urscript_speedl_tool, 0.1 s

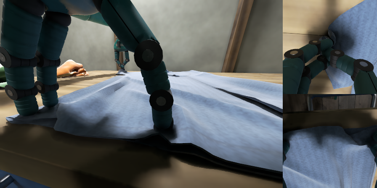R -53 43 91, 0 100 -1, -98 0 22, 126, tips 0 -74 144, 12 74 146, -12 74 146. L -118 17 611, -1 100 1, 98 1 -21, 0, tips 0 -4 140, 12 -4 146, -12 9 140. Base. Head 25 18. Camera 879, 0 31 95, 100 0 0

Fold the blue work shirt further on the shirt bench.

speedl(in_tool([0.000, 0.014, -0.005, 0.00, 0.00, 0.00]), a=5) # right
rq_move(0) # right
set_thumb([0.000, -0.010, 0.004]) # right
set_index([0.000, 0.030, -0.008]) # right
set_middle([0.000, 0.027, -0.010]) # right
speedl(in_tool([0.000, 0.000, 0.000, 0.00, 0.00, 0.00]), a=5) # left
rq_move(255) # left
set_thumb([0.000, 0.000, 0.000]) # left
set_index([0.000, 0.000, 0.000]) # left
set_middle([0.000, 0.000, 0.000]) # left
set_base([0.000, 0.000, 0.00])
set_head([0.00, 0.00])
